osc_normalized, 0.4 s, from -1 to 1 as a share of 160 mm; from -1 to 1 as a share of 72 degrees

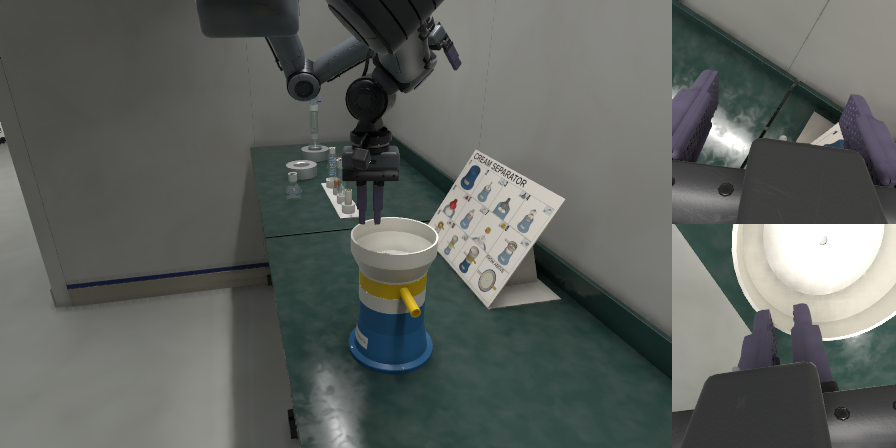R 176 -290 309, 0 0 -100, 97 -26 0, 16. L 573 334 501, 61 25 -75, 40 -92 2, 94. Base. Camera -40 -1040 642, 18 89 -41, 98 -21 -2

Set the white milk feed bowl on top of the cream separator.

[0.209, -0.298, 0.039, -0.002, 0.002, 0.000, 0.00, 0.000, 0.000, 0.000, 0.000, 0.000, 0.000, -1.00, 0.000, 0.000, 0.000]
